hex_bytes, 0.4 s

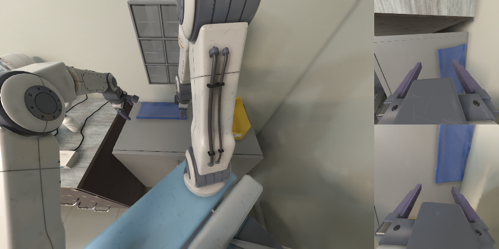R -26 475 491, -9 92 38, 2 -38 92, 79. L -311 476 488, -6 93 37, 2 -37 93, 80. Camera 607, 0 77 64, 100 0 0

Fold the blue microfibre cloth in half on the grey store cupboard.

done
